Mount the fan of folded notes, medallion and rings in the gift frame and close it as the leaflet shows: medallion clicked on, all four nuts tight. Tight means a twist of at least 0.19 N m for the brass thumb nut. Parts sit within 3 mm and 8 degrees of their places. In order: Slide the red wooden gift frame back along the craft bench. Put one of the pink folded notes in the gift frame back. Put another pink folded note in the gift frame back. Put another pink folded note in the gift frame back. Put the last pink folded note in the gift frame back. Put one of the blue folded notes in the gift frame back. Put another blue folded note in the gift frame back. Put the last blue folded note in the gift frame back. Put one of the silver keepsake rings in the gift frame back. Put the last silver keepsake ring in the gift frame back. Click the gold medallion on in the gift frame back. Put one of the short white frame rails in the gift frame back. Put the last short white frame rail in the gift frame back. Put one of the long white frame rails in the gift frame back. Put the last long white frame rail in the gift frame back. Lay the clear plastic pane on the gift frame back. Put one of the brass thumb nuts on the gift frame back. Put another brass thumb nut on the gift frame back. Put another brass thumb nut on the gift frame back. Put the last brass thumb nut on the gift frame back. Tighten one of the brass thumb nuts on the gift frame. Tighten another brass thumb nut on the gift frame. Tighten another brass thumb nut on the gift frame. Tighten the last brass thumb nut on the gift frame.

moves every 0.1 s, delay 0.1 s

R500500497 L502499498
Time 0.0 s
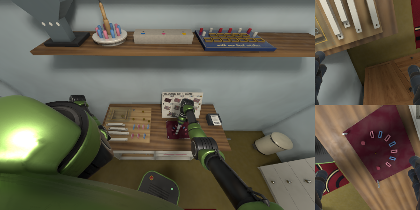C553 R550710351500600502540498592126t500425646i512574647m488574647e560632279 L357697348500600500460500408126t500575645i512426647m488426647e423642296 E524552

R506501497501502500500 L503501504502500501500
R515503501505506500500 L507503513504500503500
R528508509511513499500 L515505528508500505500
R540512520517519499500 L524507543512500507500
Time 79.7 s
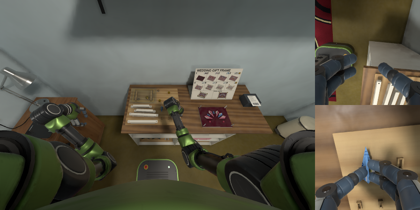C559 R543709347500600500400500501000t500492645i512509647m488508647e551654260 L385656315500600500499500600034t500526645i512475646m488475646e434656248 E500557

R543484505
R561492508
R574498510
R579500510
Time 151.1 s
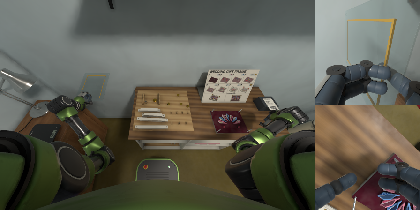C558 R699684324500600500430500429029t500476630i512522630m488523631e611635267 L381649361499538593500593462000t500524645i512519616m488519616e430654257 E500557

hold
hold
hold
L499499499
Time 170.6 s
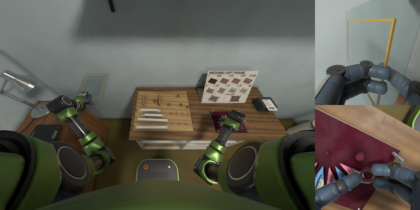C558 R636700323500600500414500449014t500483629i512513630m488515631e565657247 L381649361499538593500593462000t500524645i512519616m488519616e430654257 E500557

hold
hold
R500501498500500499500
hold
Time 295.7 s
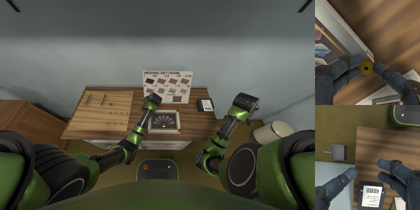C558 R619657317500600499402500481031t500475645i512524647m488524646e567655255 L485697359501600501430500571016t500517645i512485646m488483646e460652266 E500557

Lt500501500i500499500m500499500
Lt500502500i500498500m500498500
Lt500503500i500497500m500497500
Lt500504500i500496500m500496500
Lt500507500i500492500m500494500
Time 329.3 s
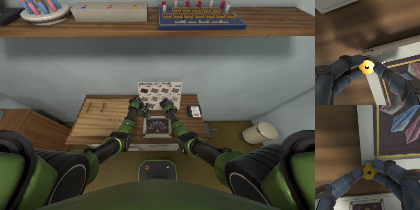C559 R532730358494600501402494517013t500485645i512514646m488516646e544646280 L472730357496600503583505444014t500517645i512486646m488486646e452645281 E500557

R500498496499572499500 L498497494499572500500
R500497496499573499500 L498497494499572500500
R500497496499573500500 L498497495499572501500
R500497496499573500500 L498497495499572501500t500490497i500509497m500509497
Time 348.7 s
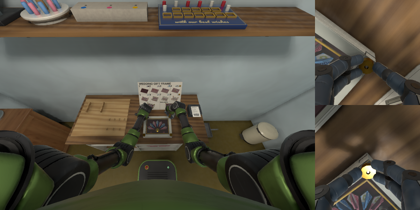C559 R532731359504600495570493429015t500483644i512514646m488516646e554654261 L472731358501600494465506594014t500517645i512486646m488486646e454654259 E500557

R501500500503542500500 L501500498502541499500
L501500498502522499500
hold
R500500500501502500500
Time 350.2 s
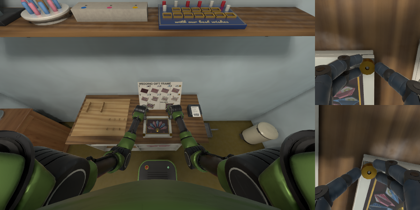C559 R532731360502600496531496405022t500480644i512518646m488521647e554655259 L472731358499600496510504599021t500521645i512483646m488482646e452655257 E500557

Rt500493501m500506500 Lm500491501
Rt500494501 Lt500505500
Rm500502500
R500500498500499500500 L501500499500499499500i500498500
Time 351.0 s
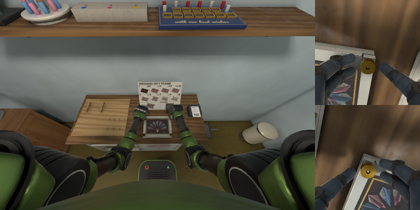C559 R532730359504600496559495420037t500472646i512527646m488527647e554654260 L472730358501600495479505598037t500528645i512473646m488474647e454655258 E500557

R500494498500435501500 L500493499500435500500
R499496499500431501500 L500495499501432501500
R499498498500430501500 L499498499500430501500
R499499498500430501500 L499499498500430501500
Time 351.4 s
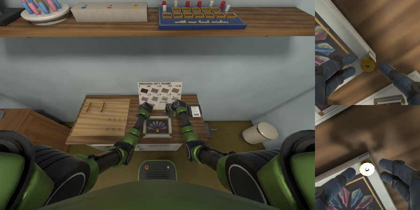C559 R531728359505600499597494476037t500472646i512527646m488527647e555653266 L472729357505600497422505562038t500528645i512473646m488474647e456653263 E500557

R500499496499431501500 L499499497500430501500
R501499496499431501500 L500499496499431501500
R501498495499431500500 L500498496499431501500
R501498495499430500500 L500498495498431500500
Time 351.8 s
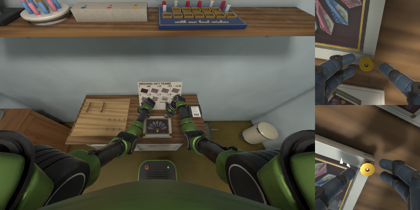C559 R531728358503600504576495564037t500472646i512527646m488527647e553646281 L471729357504600503404505473038t500528645i512473646m488474647e461646278 E500557

R502498495499430499500 L500498495498430500500
R502498495499430499500 L501498495499430500500
R502498495499431499500 L501498495499430500500
R502498496499431499500 L501498495499431499500
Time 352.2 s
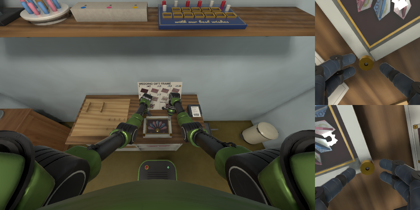C559 R532728358499600505503495600037t500472646i512527646m488527647e548641289 L472729356501600505456505410038t500528645i512473646m488474647e460641287 E500557

R503499496499431498500 L502498496499431499500
R503499497500430498500 L502498496500431498500
R502500498500430499500 L502500497500430499500
R502502499501430499500 L502502498500430499500
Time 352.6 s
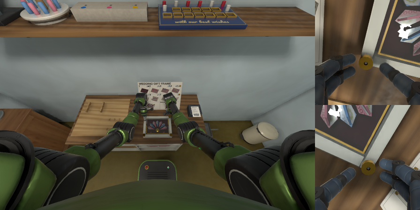C559 R532728358496600503428495569037t500472646i512527646m488527647e544642286 L472728356497600504537505407038t500528645i512473646m488474647e455643286 E500557

R502505499501430499500 L502505499500430499500
R502507499501430499500 L502507499501430499500
R502506500501439499500 L502506499501439498500
R501504499501461499500 L502503499501461498500
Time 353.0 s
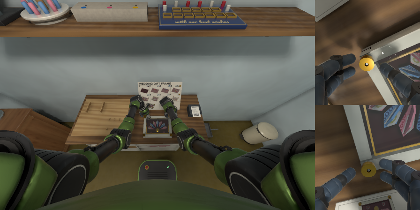C559 R533730358495600499400495495037t500472646i512527646m488527647e545647276 L473731357495600501593505463038t500528645i512473646m488474647e452648277 E500557

R501502499501482499500 L501501499501482499500
R501501499
hold
L501500499
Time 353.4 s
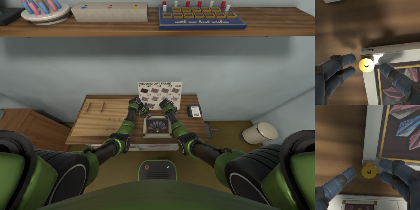C559 R533731359496600498402496479037t500472646i512527646m488527647e545648274 L473731357496600500598504479038t500528645i512473646m488474647e451649275 E500557

Rt500507500i500494500m500493500 Lt500494500i500506500m500507500
Rt500512500i500489500m500488500 Lt500489500i500511500m500512500
Rt500512500i500489500m500488500 Lt500488500i500511500m500512500
Rt500502499i500499500m500498499 Lt500495500i500509500m500505500
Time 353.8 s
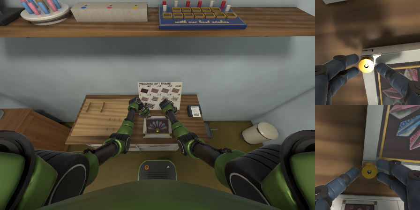C559 R533731359496600499402496480019t500482646i512518646m488518647e545649274 L473731357496600501598504478019t500519645i512481646m488483647e451649274 E500557

Rt500508496i500495498m500493497 Lt500496500i500499500m500504500
Rt500515493i500489496m500488495 Lt500493497i500505498m500505498
Rt500515494i500488496m500487496 Lt500484493i500512495m500512495
Rt500514494i500489496m500487496 Lt500482491i500515494m500513494
R501499498501507500500i500489496 L500499498500507500500t500486494i500512496m500511496
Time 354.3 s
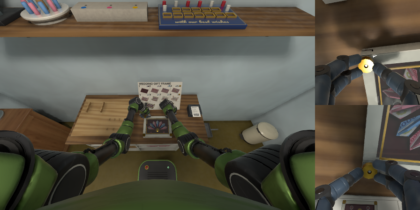C559 R533731359496600499402496480014t500485644i512516646m488516646e545649274 L473731357496600500598504478014t500515644i512483646m488486646e451649274 E500557

R501499497501527500500 L499499499501526500500t500485494i500513496m500512496
R501499496501546500500 L499498498501544499500
R501498496501558500500 L499498498501556499500t500482492i500515495m500513495
R501498496500562500500 L499498498500560499500t500480490i500516493m500515493
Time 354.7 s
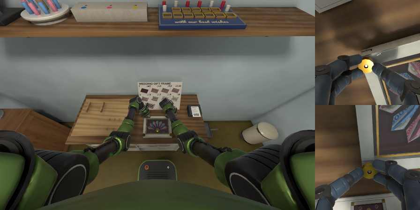C559 R532731359495600502401495515013t500485644i512516645m488516646e544646280 L472731357496600503585505448013t500516644i512484646m488487646e452646281 E500557

R500498496499563500500t500516493i500487495m500486494 L499497497499561500500t500478489i500518493m500516493
R500497496499564500500t500519491i500485494m500484493 L500497497499561500500i500517493
R500497496499564500500t500521490i500484494m500482493 L500497497499561500500
R500497496499564500500m500483493 L499496497499561500500t500479490
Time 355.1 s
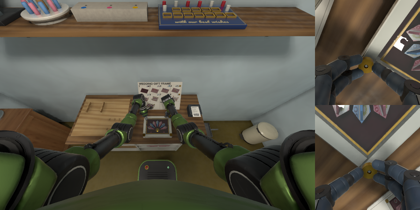C559 R532731358498600504439495579013t500485644i512515645m488515646e544640289 L472731357500600504529504404012t500515644i512484646m488488646e456640289 E500557

R500497496500563500500 L499496497500561500500
R500497497500563500500 L500497497500561501500
R500497497500564500500 L500497497500561501500
R500498498500560501500 L500497497500558501500
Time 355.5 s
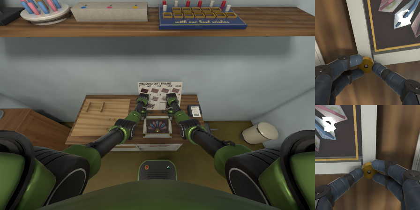C559 R532731357502600504510496599012t500485644i512515645m488515646e548640290 L472731357503600504458504409012t500515644i512484646m488488646e461640289 E500557

R500498498500549501500 L500497497500548501500
R501498498501539501500 L500497497500537501500
R501498498501532501500 L500498497500531501500
R501498498501530500500 L500498497500529500500
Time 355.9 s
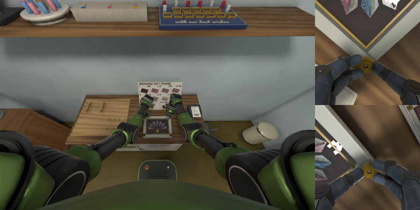C559 R531731357504600502562496578012t500485644i512515645m488515646e552643285 L472731357504600501417504445012t500515644i512484646m488488646e462642284 E500557

R501498499501529500500 L500498497500529500500
R501499499501530500500 L500498497500528500500
R501499500501530500500 L500498497501528501500
R501499500501530500500 L500498497501528501500
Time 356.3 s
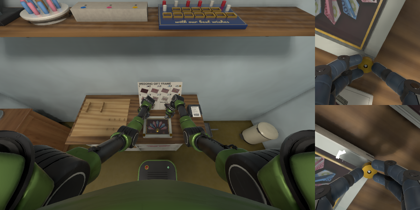C559 R531731357505600500585496552012t500485644i512515645m488515646e553646280 L471731357505600500403504475012t500515644i512483646m488487646e462645279 E500557

R501499500501529500500 L500499497501529500500
R502499499502529500500 L500499497500529500500
R502499499502530500500 L500499497500529500500t500480491i500519492m500514494
R502499499502530500500 L501499496500529501500t500482491i500521491m500511495
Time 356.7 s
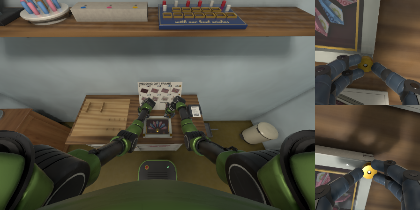C559 R531731358505600499598496520012t500485644i512514645m488516646e554649274 L472731358505600499400505508011t500514644i512482647m488490645e461648274 E500557

R502499500501530500500 L500499496500528501500
R502499500501526500500t500521490i500487494m500481492 L500499496500525501500t500484493m500508497
R502499500501518500500 L499499496500516500500m500506497
Li500525489m500499500
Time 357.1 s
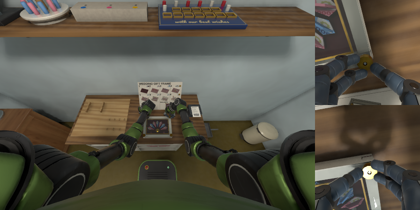C559 R531731358504600498599496488013t500485644i512513645m488517646e555651270 L472731358503600497408504538008t500513643i512479647m488496643e459650270 E500557

L499500496500503500500t500485493
Ri500491496m500479490
Lm500498501
R501500497502503499500 L499500495500504500500
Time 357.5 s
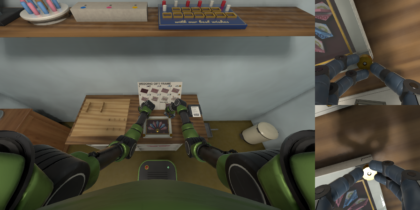C559 R531731358504600498598496483011t500485644i512511644m488517646e555651270 L472731358504600498409504541008t500512643i512479647m488496643e459650269 E500557

R501499497503509499500 L499500495501511500500
R500499497503516499500 L499500496501518500500
R500500498502520499500 L499500496501522500500i500527488m500497502
R500500498501518499500i500493497m500477490 L499500496500521500500
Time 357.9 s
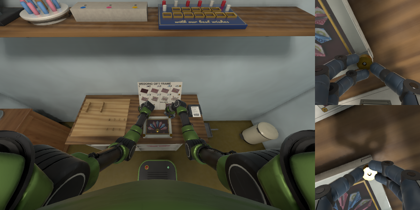C559 R531730358504600499595496468010t500487643i512509643m488519646e555652266 L472731358504600498417504556007t500512643i512479647m488497642e458652266 E500557

R500500497501512500500t500519491i500495498m500476489
L499501496500507500500
Rt500515493i500493497m500477491 Lt500487495i500528488m500494503
hold
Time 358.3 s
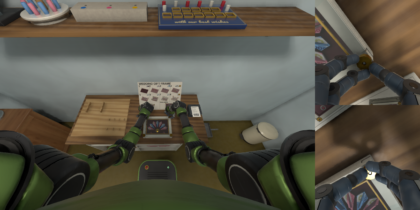C559 R531730359504600499591496458003t500492641i512505642m488519646e555653265 L472731359503600498424504565006t500511642i512479647m488498643e457652265 E500557

Lt500488495i500526489m500492503
R500503497500500499500t500513494i500496498m500480493 Lt500493497i500516494m500495502
Rt500503499i500504501m500489496 Lt500499499i500503499m500499500
Rt500488503i500516504m500501499 Lt500501500i500499500
Rt500480504i500520504m500507500 Lt500502500i500498500m500497500
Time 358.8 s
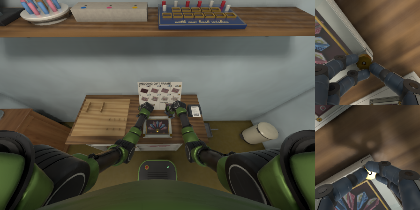C559 R531730359504600499591496458006t500491641i512509643m488520647e555653265 L472731359503600498425504566008t500512643i512477647m488498643e457652265 E500557

Rt500478504i500518503m500508500 Lt500503500i500497500m500495500
Rt500483503 Lt500507501i500495500m500488502
Rt500495501m500503500 Lt500514502i500492500m500475504
Rt500501500 Lt500511502i500496499m500473505
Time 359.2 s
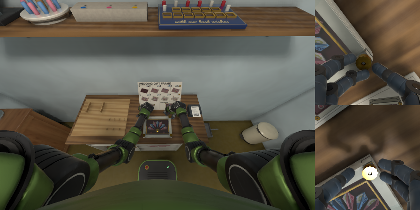C559 R531730359505600499591495458040t500469646i512526646m488527647e555653264 L472731359503600498425504566020t500520644i512471647m488494641e457652265 E500557

Lt500507501i500500499m500468505
R501500498 Lt500503501i500503500
R501500498500493500500 L500499498500493500500i500503500m500497501
R501500498500474500500 L500498499499476500500m500506500
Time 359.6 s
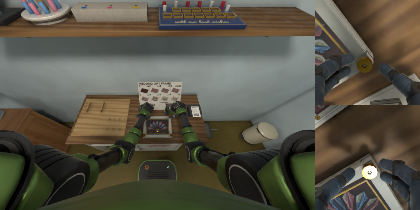C559 R531730359505600499591495460038t500472645i512527646m488527647e555653266 L471731358503600498423504564042t500527645i512472647m488465647e457652265 E500557

R501500497499455499500 L500497499499460500500m500508500
R500500497499444500500 L500497499500451500500
R500500497499440500500 L499499497500449500500
R500501496499440501500 L499501496500448500500
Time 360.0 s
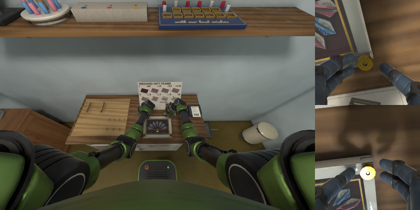C559 R532731358506600502598494518038t500472645i512527646m488527647e554650274 L471730358505600500402505517038t500528646i512473647m488472647e460649273 E500557

R500502495499447501500 L499502496499455501500
R499502496499466501500 L499501496499471501500
R500501496
L500500497500496500500
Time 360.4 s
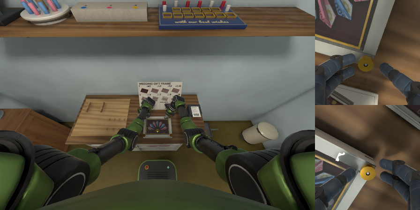C559 R531731358503600503579496561037t500473645i512527646m488527647e553646282 L471731357504600501403504477038t500528646i512473647m488473647e462646279 E500557

hold
hold
Rt500499501
hold
hold
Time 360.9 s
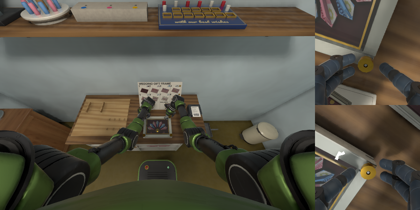C559 R531731358503600503579496562037t500472646i512527646m488527647e553646282 L471731357504600501403504476038t500528646i512473647m488473647e462645280 E500557

L500500499
Rt500498500 L500500500
hold
hold
hold
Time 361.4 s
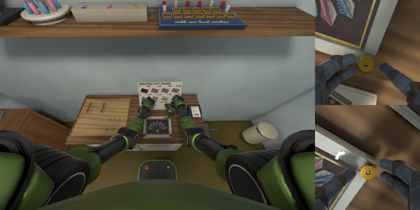C559 R531731358503600503579496562038t500472645i512527646m488527647e553645282 L471731358504600501403504476038t500528646i512473647m488473647e462645280 E500557

R500495498501500499500 L500493496
R499491497 L500489495
R499495497 L501494494
R499503496t500501500 L501503494
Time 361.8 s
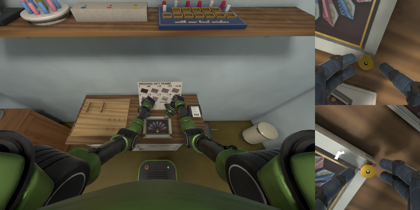C559 R531729357504600503578495562039t500471646i512527646m488527647e553646281 L471729357504600501403504476038t500528646i512473647m488473647e461646278 E500557

R500506497 L501507495
hold
hold
hold
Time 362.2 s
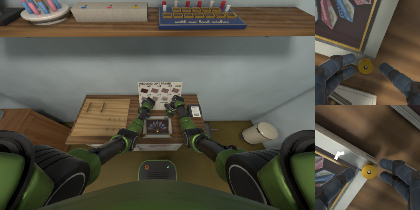C559 R531731357504600503578495562038t500472646i512527646m488527647e553646281 L472731356504600501403504476038t500528646i512473647m488473647e461646278 E500557

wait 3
Rt500505500i500496500m500495500 Lt500495500i500505500m500505500
Rt500512500i500489500m500488500 Lt500488500i500512500m500512500
Rt500512500i500489500m500488500 Lt500488500i500512500m500512500
Rt500505500i500496500m500496500 Lt500497499i500503499m500503499
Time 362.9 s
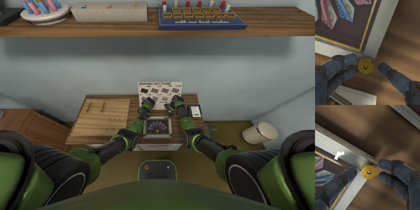C559 R531731357504600503579495562024t500479646i512521646m488520647e553646281 L472731356504600501403504476023t500520646i512480647m488480647e461646278 E500557

Rt500507497i500494498m500494498 Lt500490496i500508497m500508497
Rt500516493i500488496m500487495 Lt500484492i500512495m500513495
Rt500524488i500481493m500481492 Lt500488495i500509497m500510497
Ri500482493 Lt500487495i500509497m500511496
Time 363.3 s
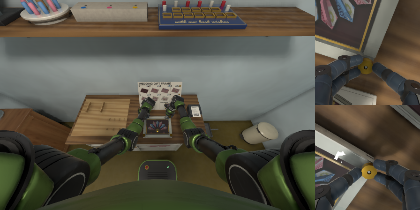C559 R531731357504600503578495562015t500484644i512516646m488516646e553646281 L472731356504600501403504476014t500515644i512485645m488483646e461646278 E500557

R500499498500502500500m500481492 L500499498501503500500t500486494i500510496m500512495
R500499498500510500500 L500499498501511500500i500511496m500513495
R500499499500520500500 L500499499500520500500
R500499499501526500500 L500499499500526500500t500485493i500512495m500514495
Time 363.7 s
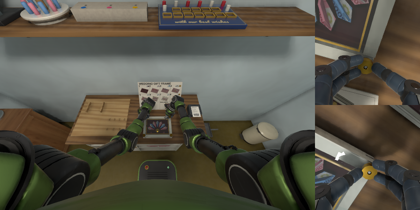C559 R531731357505600503584494554014t500484644i512516646m488516646e553647280 L472731356505600501401505486014t500515644i512485645m488484646e461647276 E500557

R500499499501529500500 L500499499500528500500t500482492i500514494m500515494
R500500498500529500500 L500499499501529500500t500480490i500516493m500517493
R500500498500527501500 L500499499501527500500t500479490i500518493m500518493
R501500498500518501500 L500499499501519501500
